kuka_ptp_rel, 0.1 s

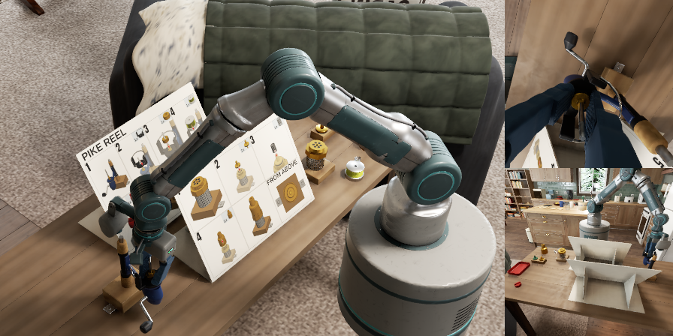R joints -57 46 92 -7 38 139, 389 511 145, 11 3 -99, 97 23 11, 22. Torso joints 263. Base. Camera -522 1134 1410, 52 -55 -66, -70 -71 3

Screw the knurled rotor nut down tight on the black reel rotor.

PTP_REL {A1 0.07, A2 0.09, A3 -0.20, A4 -0.10, A5 0.37, A6 2.83}
GRIP(37.2)
